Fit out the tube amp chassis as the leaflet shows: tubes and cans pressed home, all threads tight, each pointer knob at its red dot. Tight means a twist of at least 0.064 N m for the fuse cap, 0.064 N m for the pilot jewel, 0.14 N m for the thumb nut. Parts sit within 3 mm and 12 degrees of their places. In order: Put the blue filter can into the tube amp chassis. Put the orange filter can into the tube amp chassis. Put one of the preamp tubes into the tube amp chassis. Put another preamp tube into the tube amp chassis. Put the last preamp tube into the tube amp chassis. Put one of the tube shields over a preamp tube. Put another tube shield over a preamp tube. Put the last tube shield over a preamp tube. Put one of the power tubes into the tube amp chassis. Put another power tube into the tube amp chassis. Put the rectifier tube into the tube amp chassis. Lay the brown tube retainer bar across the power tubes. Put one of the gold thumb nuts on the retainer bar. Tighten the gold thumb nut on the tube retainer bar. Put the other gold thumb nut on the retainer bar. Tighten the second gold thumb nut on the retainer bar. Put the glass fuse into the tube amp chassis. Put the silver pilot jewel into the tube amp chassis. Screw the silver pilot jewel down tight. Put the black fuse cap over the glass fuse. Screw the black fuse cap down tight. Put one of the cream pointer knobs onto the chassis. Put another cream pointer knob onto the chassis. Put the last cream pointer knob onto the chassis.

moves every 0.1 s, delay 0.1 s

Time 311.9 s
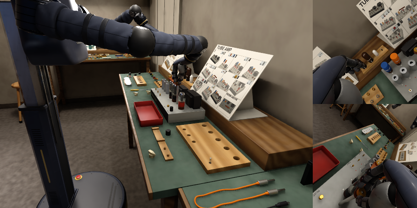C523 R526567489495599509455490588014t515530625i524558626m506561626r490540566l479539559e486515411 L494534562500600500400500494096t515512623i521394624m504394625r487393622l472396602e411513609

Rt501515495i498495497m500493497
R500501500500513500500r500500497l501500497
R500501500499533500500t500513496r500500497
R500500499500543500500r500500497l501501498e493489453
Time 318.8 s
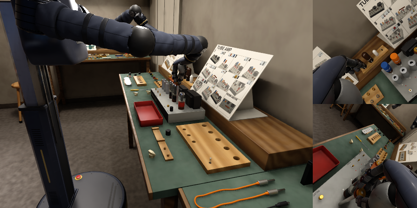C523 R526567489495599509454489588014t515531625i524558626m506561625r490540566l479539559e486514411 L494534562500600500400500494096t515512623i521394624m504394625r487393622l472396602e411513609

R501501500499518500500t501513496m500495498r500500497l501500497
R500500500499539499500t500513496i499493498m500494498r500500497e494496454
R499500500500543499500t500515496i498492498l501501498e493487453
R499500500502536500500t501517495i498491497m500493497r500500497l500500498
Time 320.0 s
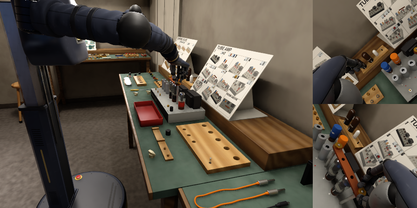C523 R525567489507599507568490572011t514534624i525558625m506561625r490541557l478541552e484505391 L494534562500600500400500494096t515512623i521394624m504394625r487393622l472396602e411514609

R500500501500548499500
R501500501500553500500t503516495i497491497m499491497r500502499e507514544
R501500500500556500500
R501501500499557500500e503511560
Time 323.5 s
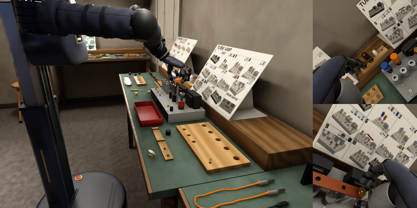C523 R525568489510599500599490512031t515524624i523570625m506570625r490540566l479539560e488502411 L494534562500600500400500494096t515512623i521394624m504394625r487393622l472396602e412514609

R500500498501449501500e492486461
R501499499501455501500
R503498500501466500500e498479491 Le499498501
R503499500501476500500
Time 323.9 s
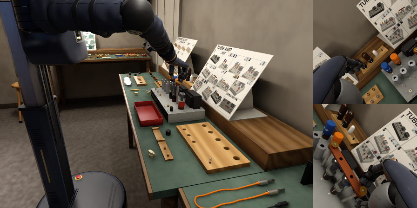C523 R525568489507600506568491573031t515524624i523570625m506570625r490540566l479539560e486496395 L494534561500600500400500494096t515512623i521394624m504394625r487393622l472396602e411513609

R502499500501480500500
R502499500501480500500
R502499499501480500500
R502499500500478500500e498531493
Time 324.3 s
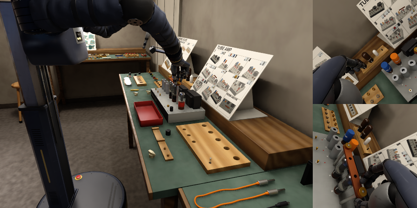C523 R525568489504600509542490590031t515524624i523570625m506570625r490540566l479539560e486490395 L494534562500600500400500494096t515512623i521394624m504394625r487393622l472396602e411513609

R501500500500475500500e497546494
R500501499500473500500e497546502
R501501499500473500500e498539511
R501500500500466500500e500533525
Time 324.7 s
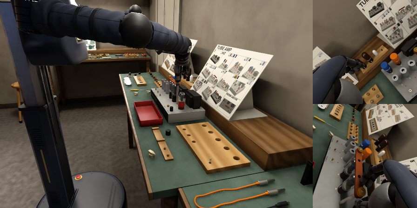C523 R526567489501600510507490599031t515524624i523570625m506570625r490540566l479539560e485506394 L494534562500600500400500494096t515512623i521394624m504394625r487393622l472396602e411513609

R501501500500456500500
R500500501501460500500t500504500i500495500m500496500
R499499502500479500500
Rt500504500i500495500m500496500
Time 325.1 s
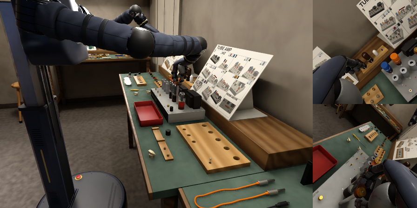C523 R526568489495599510456489589027t515525624i523567626m506568625r490540566l479539560e486515409 L494534562500600500400500493096t515512623i521394624m504394625r487393622l472396602e411513609

Rt500504500i500495500m500496500
R500500498500500500500t500504500i500495500m500496500
Rt500504500i500495500m500496500
Rt500504500i500494500m500496500
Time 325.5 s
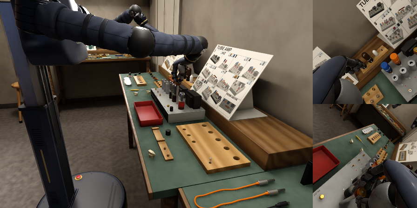C523 R526567489495599509454489588017t515530624i523561626m506563625r490540566l479539560e486515411 L494534561500600500400500494096t515512623i521394624m504394625r487393622l472396602e411513609

Rt500501500i500498500m500498500
R500500500500511499500t500506498i500497498m500499499l500500499
R500501499499530499500t501513496i499495497m500497498r500500497l500500497
R500500499500541500500t501518494i499493497m499494497e493491454
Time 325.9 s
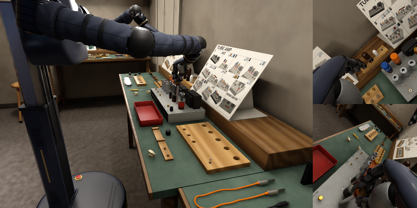C523 R526568489497600509465490593014t515531624i524559625m506561625r490540566l479539559e486515409 L494534562500600500400500494096t515512623i521394624m504394625r487393622l472396602e411513609

R499499500501538500500t502516495r500500497e495481463
R500500500501532500500i498492497m499493497r500500497l501501498
R500500501501530500500i498491497l501501498
R500500501500529500500r500500497l501501498
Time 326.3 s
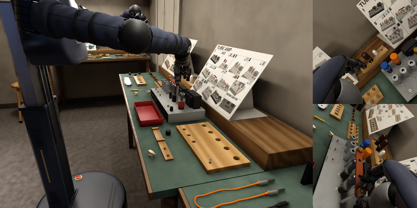C523 R526568489502600510518490598011t515533624i524559625m506561624r490540562l479540556e484509394 L494534562500600500400500494096t515512623i521394624m504394625r487393622l472396602e411513609

R500500500500528500500r500500497l500500498e500487495
R500500500500528500500
R500500500501528500500r500501497l500500498
R500500500500531500500
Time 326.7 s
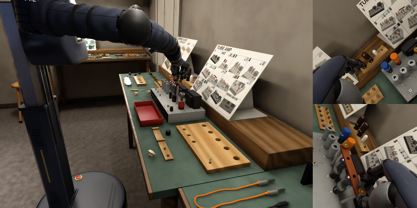C523 R525568489506600508555490583011t515533624i524559625m505561624r490540559l479540553e484504391 L494534562500600500400500494096t515512623i521394624m504394625r487393622l472396602e411513609

R500500500500539500500
R500500500500545500500r499501499l500501499
R501500500500551500500
R501500500500555500500e507513550
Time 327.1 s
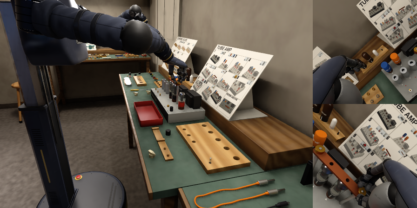C523 R525568489509600504592490538011t515534624i524559625m505561624r490541557l478541552e485510396 L494534562500600500400500493096t515512623i521394624m504394625r487393622l472396602e411513609

R501500500499556499500r500502499l500501499
R501500500499556500500
R501500500499556500500e496510562
R500501499499556500500e495495562
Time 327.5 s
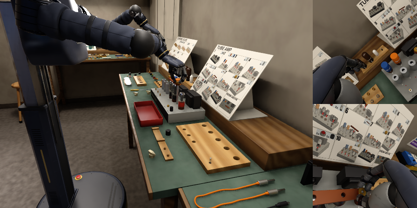C523 R526567490509600497590490458011t515533624i524558625m505560624r490543556l478542551e486517418 L494534562500600500400500493096t515512623i521394624m504394625r487393622l472396602e411513609

R500500499499554500500e493486559
R500500499499552501500t501513496m500496499e490479556
R500500499500536500500t501506498i499497499m500498499e492482540
R499500499500516500500t500499500i500501500m500501500
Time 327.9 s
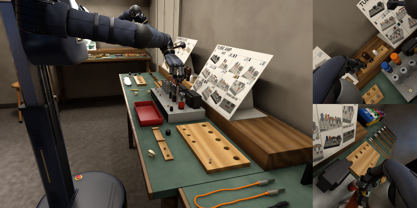C523 R526567490504599490536490407011t515533624i524559625m505560624r490543556l478542551e483512443 L494535562500600500400500493096t515512623i521394624m504394625r487393622l472396602e411513609

R499500498t500498500i500502500m500502500
Rt500497500i500503500m500503500
Rt500497500i500503500m500504500
Rt499494500i500509500m500506501r500499502l500499501
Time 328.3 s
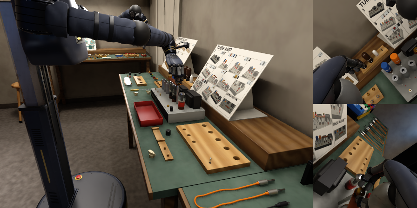C523 R526567489503599490529490405018t516529624i524561625m505563624r490543556l478542551e482510448 L494534562500600500400500494096t515512623i521394624m504394625r487393622l472396602e411513609

Rt499494500m500506501r500498506l501498505
Rm501504501r500499504l501497505
Ri499502500m501502500r500497504l501498505
Rm501501500r500498504l500500503
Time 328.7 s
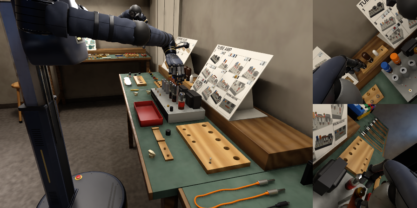C523 R526567489503599490530490405030t515525624i524570625m506569625r490541560l479540555e482510448 L494534562500600500400500494096t515512623i521394624m504394625r487393622l472396602e411513609

Rt500498501l500500503
hold
Rt500498501r500500502
Rr500501501l501500501
R500501500500499500500t500497500r500501501
R500501500500485500500r500501501
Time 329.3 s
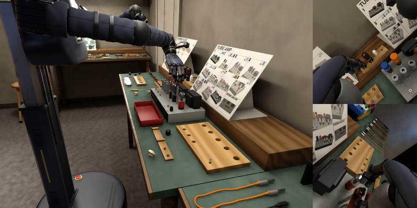C523 R526567489503599490530490405030t515524624i523570625m507569625r490539565l479539559e482510448 L494534562500600500400500494096t515512623i521394624m504394625r487393622l472396602e411513609

R500501500500465500500
R499502498500452500500
R499502498500446500500
R498502497500444500500
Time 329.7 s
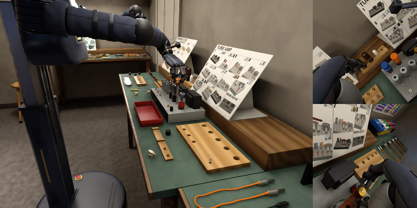C523 R526567490507599493567490426031t516523624i523570625m507569625r490540566l479539559e486508435 L494534562500600500400500494096t515512623i521394624m504394625r487393622l472396602e411513609

R499501498500444500500t498498501
R500500499500443500500t499501500
R500499499500443500500t500502500e496487444
R499499498500445500500
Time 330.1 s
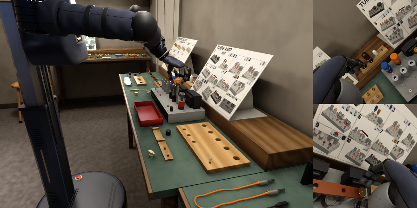C523 R526568490510600500599490499033t515522625i523570625m507569625r490540566l479539559e488503411 L494534562500600500400500494096t515512623i521394624m504394625r487393622l472396602e411513609

R500499498501448500500e493484462
R500500498501453500500
R502498499501465500500
R502498500501475500500
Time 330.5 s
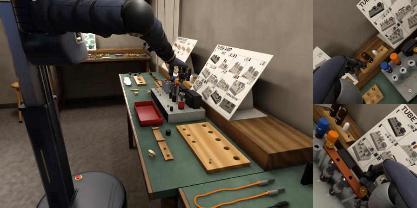C523 R525568489507600506573491568031t515523625i523570625m507569625r490540566l479539559e486497395 L494534562500600500400500494096t515512623i521394624m504394625r487393622l472396602e411513609

R502499499501479500500e500483502
R501500499501480500500
R502499499501480500500
R502499500500478500500e498528493
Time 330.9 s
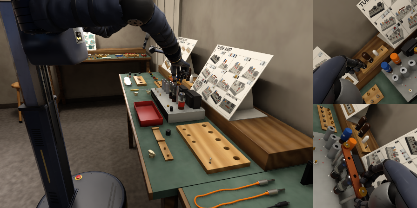C523 R525568489505600509546490588031t515523625i523570625m507569625r490540566l479539559e486490395 L494534562500600500400500494096t515512623i521394624m504394625r487393622l472396602e411513609

R501500500500475500500e497546494
R500501499500473500500e497546501
R500500499500473500500e497541509
R501499501500467500500
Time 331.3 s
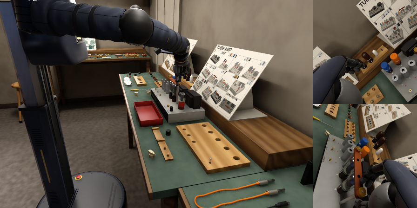C523 R526568489501600510513490599031t515523625i523570625m507569625r490540566l479539559e485505394 L494534562500600500400500494096t515512623i521394624m504394625r487393622l472396602e411513609

R501501501500457500500
R500500501501459500500t500506500i500496500m500496500
R499500501501477500500
Ri500496500m500496500
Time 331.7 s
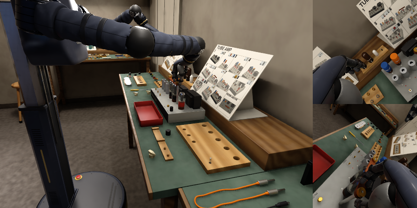C523 R526568489495599510460489591030t515524625i523569625m507569625r490540566l479539559e486514408 L494534562500600500400500494096t515512623i521394624m504394625r487393622l472396602e411513609

R500500498499499499500t500505500i500496500m500496500
Rt500500499i500496500m500496500
R500500500t500499500i500496500m500496500
Ri500495500m500496500
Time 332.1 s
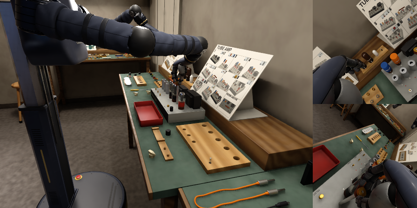C523 R526568489495599510454489588018t515530625i523564625m507563625r490540566l479539559e486514411 L494534561500600500400500494096t515512623i521394624m504394625r487393622l472396602e411513609

Ri500496500m500495500
Ri500495500m500495500
Ri500495500m499500500
R500500499500510500500t500503499i500499499m500499499
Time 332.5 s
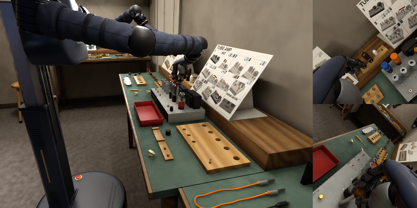C523 R526568489495599509454490588016t515528625i524559626m507559626r490540566l479539559e486514411 L494534562500600500400500494096t515512623i521394624m504394625r487393622l472396602e411513609

R500501498499529500500t501509498i499497498m500496498r500500499l500500499
R500500498500542500500t501515496i499495497m500493497r500500497l500500497
R499499498501539500500t502517495i498492497m499491496e495485463
R499499499501533500500i498491497r500500497
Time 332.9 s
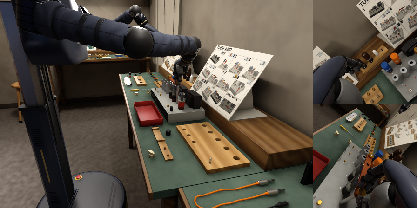C523 R526568489499600509488491599013t515531624i524559625m507559625r490540565l479539558e485514399 L494534562500600500400500494096t515512623i521394624m504394625r487393622l472396602e411513609

R499499500500530500500t503514496m499490496r500500497l501501498
R499499500500529500500l501501498
R499499499501528500500r500500497l501501498e499489493
R499500499501527500500r500500497l500500498
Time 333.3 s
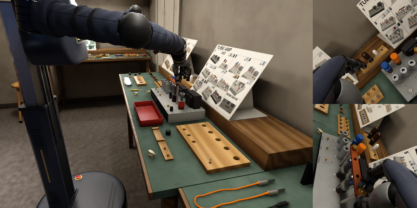C523 R526568489503600509533491594012t515532624i524558625m506559625r490540561l479540555e484505392 L494534562500600500400500494096t515512623i521394624m504394625r487393622l472396602e411513609

R499500499500527500500
R498500500499530500500m500490495r500501497l500500498
R498500500499538500500
R499499500500546499500
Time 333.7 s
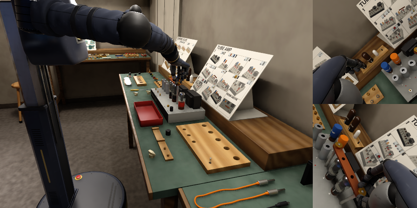C523 R526568489506600507568490573012t515532624i524559625m506559626r490540558l479540553e484506392 L494534562500600500400500494096t515512623i521394624m504394625r487393622l472396602e411513609

R499499500500552499500r499501499l500501499e506519538
R499499501500556500500
R499499501499557500500e505512559
R499499501499557500500t501514496r500502499l500501499
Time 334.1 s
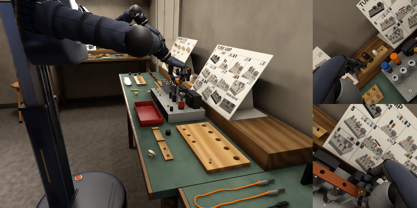C523 R526568489510599502599490509012t515532624i524559625m506559625r490541557l478541552e486514406 L494534562500600500400500494096t515512623i521394624m504394625r487393622l472396602e411513609

R499500501499557500500e496509564
R499500501499557501500e494497563
R499500500498555501500e493485562
R499500500498552501500t506514496i499493498m499491496e490478558
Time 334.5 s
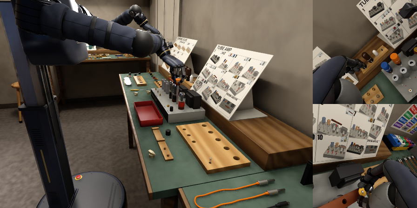C523 R526568489508600495574490433012t511531624i524558625m506559625r490543556l478542551e485517431 L494534562500600500400500494096t515512623i521394624m504394625r487393622l472396602e411513609

R499499501499537500500t505506499i499497499m500497499e491482542
R499498502500517500500t504499501i500501500m500503501
Rt505496501i500502500m500505501
Rt506494501i500502500m500505501
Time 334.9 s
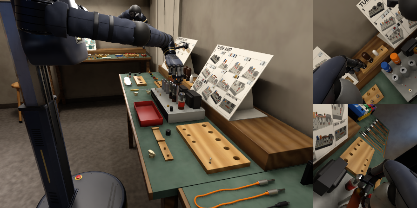C523 R525568489504599490530489405010t506533623i524559625m506557624r490543556l478542551e482510447 L494534562500600500400500494096t515512623i521394624m504394625r487393622l472396602e411513609

Rt506494501i500503500m500505501
Rt508490501i500509500m500509500r500499502l500499501
Rt505491500r500498506l501497503
Rt506491500r500498504l501498506
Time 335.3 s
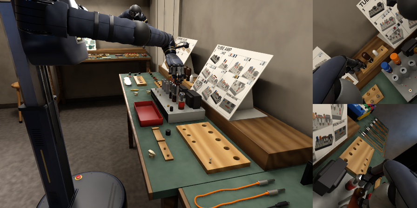C523 R526567489504599490530489405021t511527624i524563625m506564626r490543556l478542551e482510447 L494534562500600500400500494096t515512623i521394624m504394625r487393622l472396602e411513609

Rr500497504l500499504
Rt504496501m500501500r500498504l500500502
Rt502498501l500500502
hold
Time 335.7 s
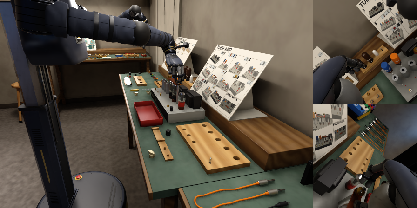C523 R525567489503599490530490405034t516520624i524569625m506569625r490539562l478540556e482510447 L494534562500600500400500494096t515512623i521394624m504394625r487393622l472396602e411513609

Rt501499501r500500502
Rl500500502
Rt500499500r500501501
R501503500500485500500t499500500r500501501
R502504499499465500500e512493466
R500504497499451501500l501499501e514496451
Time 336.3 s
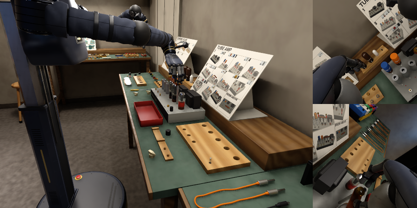C523 R526567490504599491537490408032t517522624i524569625m506570625r490540565l478540559e483510445 L494534562500600500400500494096t515512623i521394624m504394625r487393622l472396602e411513609

R499504497499446501500t497499500
R499504497500444500500t496498500
R499504497499443500500t495497501
R499503497499443500500t495498501e500485440
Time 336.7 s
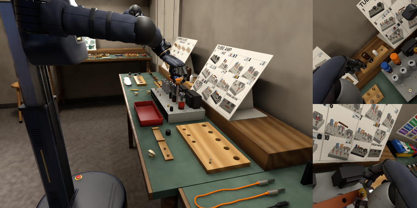C523 R526568490510599496590490458031t518524624i524569625m506570625r490540566l479539560e488506423 L494534562500600500400500494096t515512623i521394624m504394625r487393622l472396602e411513609

R499500498500443500500t499501500 Le501502499
R499499498500445500500t501502500
R499500498500447501500e493484461
R501499499501453501500t501501500
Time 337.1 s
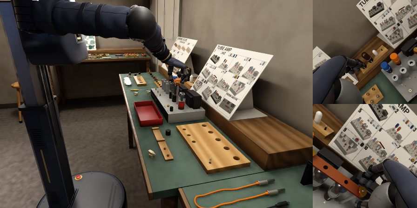C523 R526569489509600503592490538032t514523625i524569625m506570625r490540566l479539560e487501401 L494535562500600500400500494096t515512623i521394624m504394625r487393622l472396602e411514609

R502498499502465500500
R501498500501475500500e499481498
R500499499501479500500
R500499500501480500500
